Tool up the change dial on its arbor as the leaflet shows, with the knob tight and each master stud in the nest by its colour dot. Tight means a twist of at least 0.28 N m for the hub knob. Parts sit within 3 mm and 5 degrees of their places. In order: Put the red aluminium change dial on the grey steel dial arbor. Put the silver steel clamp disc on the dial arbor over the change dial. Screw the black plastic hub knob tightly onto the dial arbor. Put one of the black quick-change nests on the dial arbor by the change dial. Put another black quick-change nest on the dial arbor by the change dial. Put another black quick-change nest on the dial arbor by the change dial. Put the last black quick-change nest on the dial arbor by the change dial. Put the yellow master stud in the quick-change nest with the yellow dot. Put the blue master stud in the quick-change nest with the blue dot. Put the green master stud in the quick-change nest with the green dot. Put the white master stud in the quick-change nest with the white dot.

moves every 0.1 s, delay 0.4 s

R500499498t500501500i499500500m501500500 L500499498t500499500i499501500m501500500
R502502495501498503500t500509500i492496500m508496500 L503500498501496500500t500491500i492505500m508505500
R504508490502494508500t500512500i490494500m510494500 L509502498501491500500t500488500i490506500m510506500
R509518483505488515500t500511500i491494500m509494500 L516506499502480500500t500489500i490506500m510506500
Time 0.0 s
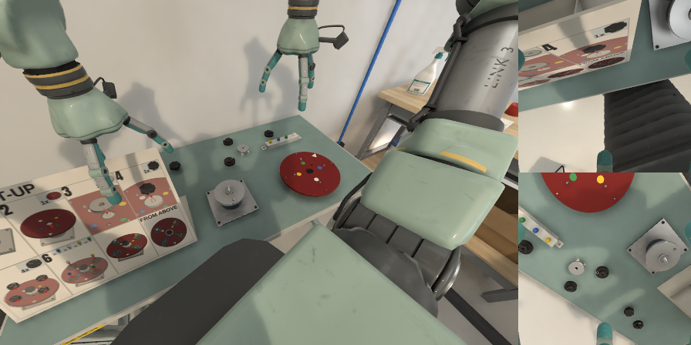C547 R521548370500600500424500435142t500418647i571541647m429541647e578495327 L432563315500600500576500565142t500582647i571459647m429459647e394517257

R512528476507481522500t500508499i491495499m509495499 L523509499503469499500t500492500i491505500m509505500
R511531475508479523500t500506500i491495500m509495500 L523509500504466499500t500494500i490505500m510506500
R507526479508481519500t500505500i491495500m509495500 L519507499504472499500t500495500i490505500m510506500
R502519484507485513500t500506500i490494500m510494500 L512505499503479499500t500495500i490505500m510505500
R500515487506487509500t500507500i490494500m510494500e514564511 L508505498502484499500t500493500i491506500m509505500
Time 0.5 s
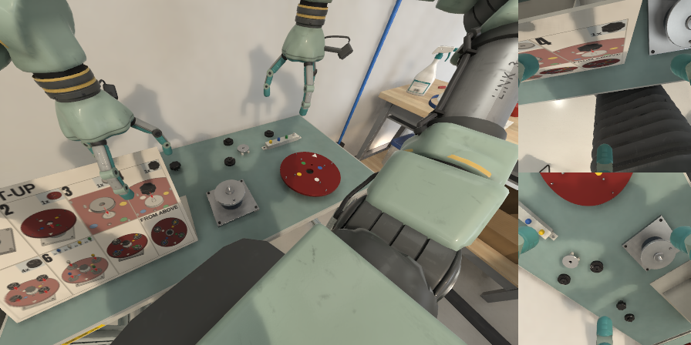C547 R522551368493600502428496431125t500429647i561535647m439535647e585500327 L435563315500600501570499572125t500571647i561465647m439465647e394518258

R501514488506488507500t500508500i496498500m504498500e502582522 L507504498502485499500t500492500i496502500m504502500
R501514489506488507500t500508500i496498500m504498500e484599533 L508504499502486499500t500492500i496503500m504502500
R500517489507485508500t500508500e473604531 L511504499502485499500t500492500m502502500
R497525488511476509500t500501500i493496499m507496499e475594517 L513505500502484499500t500499500i493504499m507504499
R493531489514468507500t500498500i499499500m501499500e484568503 L513505499501485499500t500502500i499501500m501501500
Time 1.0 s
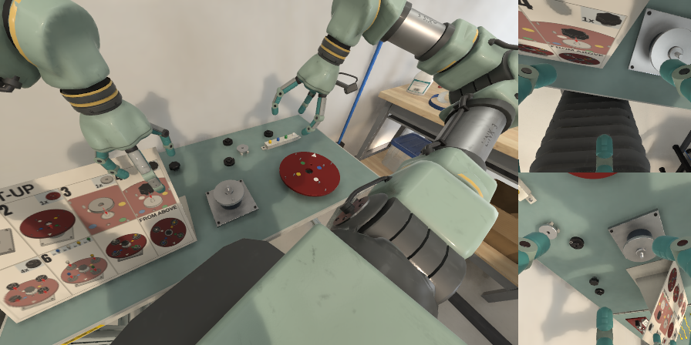C547 R524562360465593507452489413095t500440647i546527647m454527647e603530327 L441567315500600506535495593095t500560647i546473647m454473647e394524262

R487529494514464500500t500500499i498499500m502499500e493529500 L509503498501490499500t500497500
R481521501513464493500t500511499i489494499m511494499e498491504 Lt500491499i491505499m509505499
R479512505509471490500t500501500i501500500m499500500 Lt500498500i501499500m499499500
R484506507505480491500t500501500m497502500e497464509 Lt500499500
R489502508502487492500i507504500e491473511
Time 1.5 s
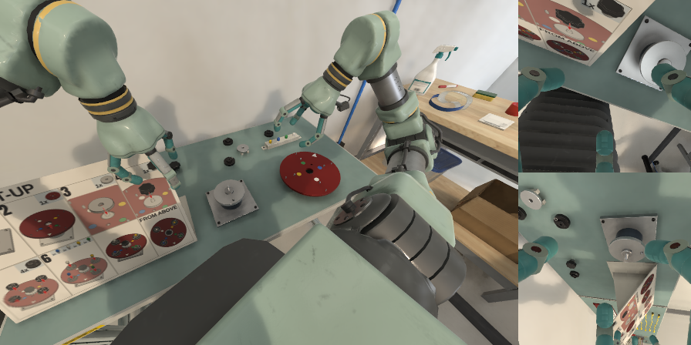C547 R522571356452587507482498402085t500445647i542524646m458524646e596569336 L446569316500600508514492599085t500555647i542476647m458476647e396527264

R492500508500490492500i504502500m496502500e483485515
R491499507500491492500
R489499507500491492500
R488499506501490492500
R486497509500488490500
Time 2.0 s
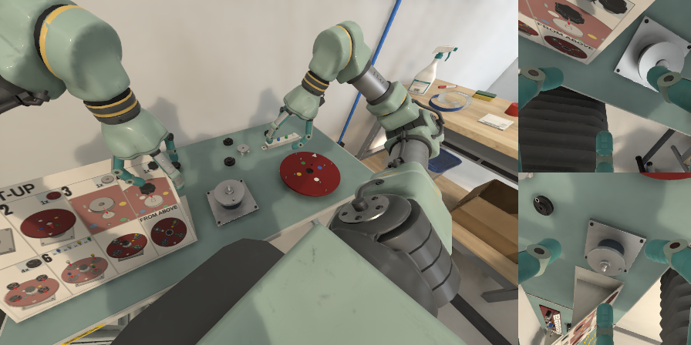C547 R516577359462592501518508402083t500449646i542524646m458525647e595561339 L447570316500600508512492599083t500550647i542475647m457475647e396528265

R482496513498485486500
R478495517497484483500
R477494517496484482500
R479493516496486483500
R486494511497490487500
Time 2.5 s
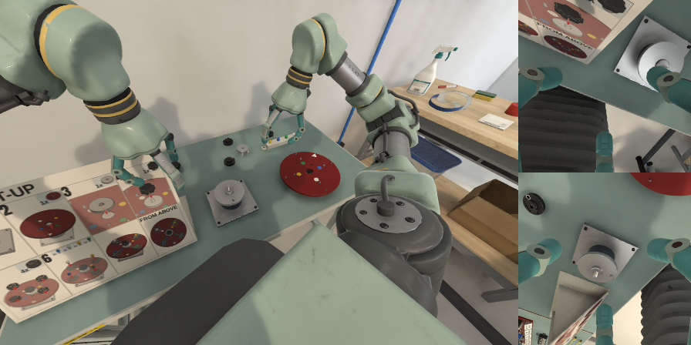C547 R512577362472596496531505405084t500450646i543525647m457525647e584559347 L447570316500600508512492599084t500550647i543475647m457475647e396528265

R493496506
hold
R500498499500499500500
hold
hold
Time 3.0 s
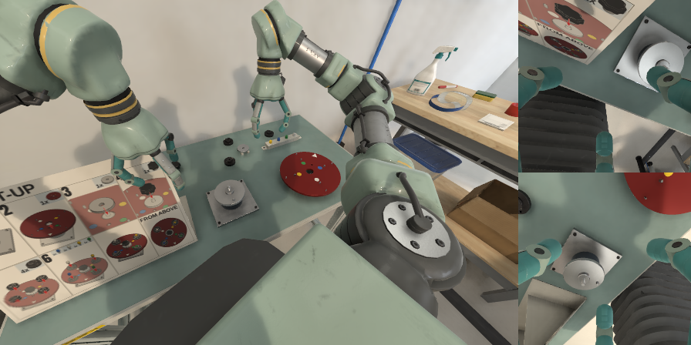C547 R504575369499599486550489414084t500450646i543525647m457525647e566547355 L447570315500600508512492599084t500550647i543475647m457475647e397528264

hold
hold
R500498497 L499498497
R500497497
hold
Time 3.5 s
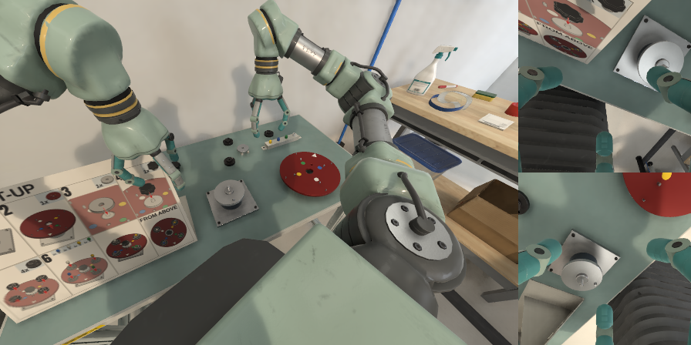C547 R504575369500599486552488415084t500450646i543525647m457525647e564546356 L447570316500600508512492599084t500550647i543475647m457475647e396528265

L500498497
hold
hold
hold
B500498499
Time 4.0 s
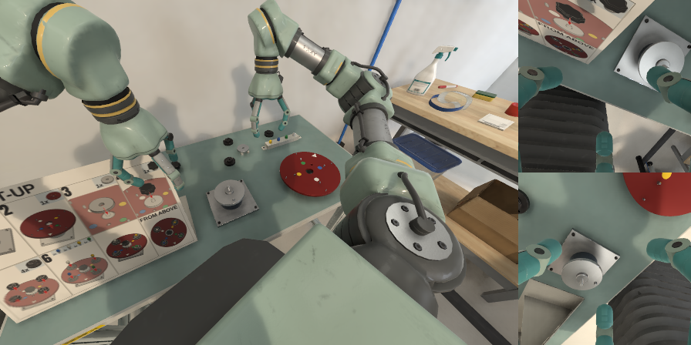C547 R504574369499599486552488415084t500450646i543525647m457525647e564546356 L447570315500600508512492599084t500550647i543475647m457475647e396527264

B498491494
R500499498 B495480487
B491468480
B489458473
B487450468
B485445464
B484442463
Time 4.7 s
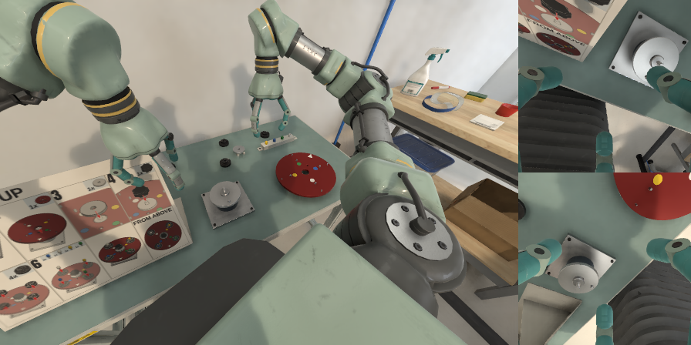C547 R505574369500599486552488415084t500450646i543525647m457525647e565546357 L448570315501600509512491599084t500550647i543475647m457475647e397527264

B484441462
B484443463
B485447465
B488454470
B490462476
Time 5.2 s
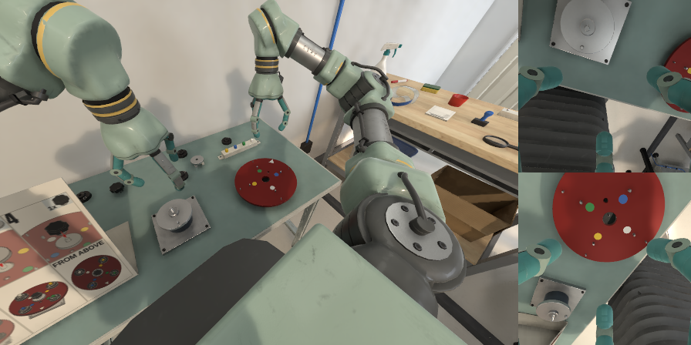C547 R504575369499599486552488415084t500450646i543525647m457525647e560546355 L447569315500600508512492599084t500550647i543475647m457475647e393527261

B493473482
B496484489
L497499497
hold
R499498498
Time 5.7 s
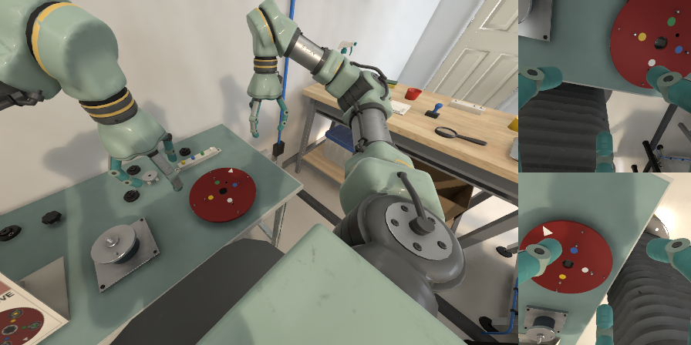C547 R503575368499599486552488415084t500450646i543525647m457525647e560546355 L446569314500600508512492599084t500550647i543475647m457475647e393527262

hold
hold
hold
hold
hold
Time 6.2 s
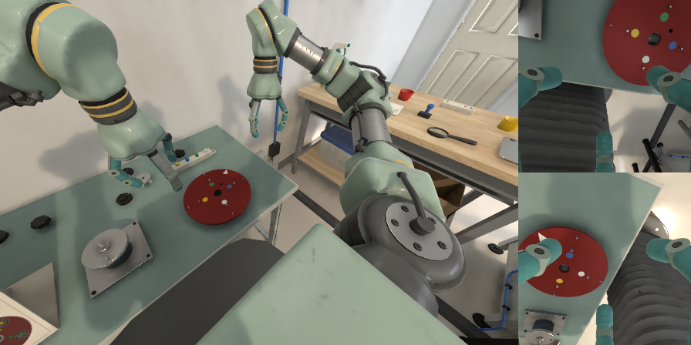C547 R504574369500599486552488415084t500450646i543525647m457525647e564546356 L447570315501600508512492599084t500550647i543475647m457475647e396528264

hold
hold
hold
hold
hold
